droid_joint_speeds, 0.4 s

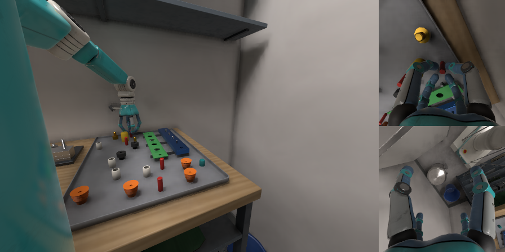R joints 86 54 -69 103 -83 93 158, 448 -181 1048, 0 0 -100, 0 100 0, 126, tips 0 -73 123, 72 0 123, 0 72 123, -72 0 123. L joints 72 91 -117 51 134 -63 -134, 345 752 919, 0 0 -100, 10 100 0, 22, tips 0 18 122, 17 0 122, 0 -17 122, -17 0 122. Torso joints 475. Base. Head 50 15. Camera 137 72 1118, 62 74 -26, 77 -64 0

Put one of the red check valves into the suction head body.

[0.00, 0.00, 0.00, 0.00, 0.00, 0.00, 0.00, 0.00, 0.000, 0.000, 0.000, 0.000, 0.000, 0.000, 0.000, 0.000, 0.000, 0.000, 0.000, 0.000, -0.03, -0.01, 0.01, -0.02, 0.01, 0.01, -0.03, 0.91, 0.000, -0.013, 0.004, -0.006, 0.000, 0.005, 0.000, 0.006, 0.005, 0.006, 0.000, 0.005, 0.000, 0.000, 0.000, 0.000, 0.00, 0.00]
